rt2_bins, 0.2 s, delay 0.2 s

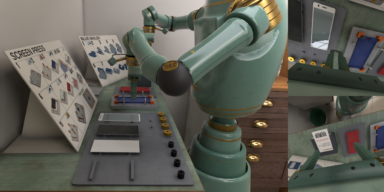R 340 -300 183, 0 0 -100, 0 100 0, 110. L 417 85 76, 0 1 -100, 3 -100 -1, 15. Base. Camera 429 876 334, -6 -95 -31, -100 5 5

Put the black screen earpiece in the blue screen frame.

0 128 128 128 128 128 128 0 141 103 128 128 128 129 224 128 128 128
